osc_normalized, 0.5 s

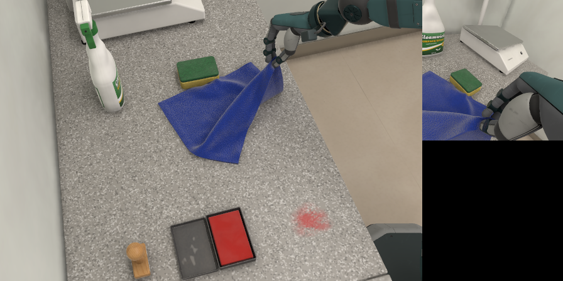R 579 -17 132, 15 28 -95, 88 -48 0, 3, tips 15 39 124, 21 56 125, 5 57 124. Camera 335 609 823, 31 -46 -83, -86 -51 -4

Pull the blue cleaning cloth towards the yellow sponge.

[0.111, -0.112, -0.150, -0.011, 0.007, -0.041, 0.96, -0.002, -0.038, 0.010, 0.003, 0.017, 0.011, 0.000, 0.006, 0.012]
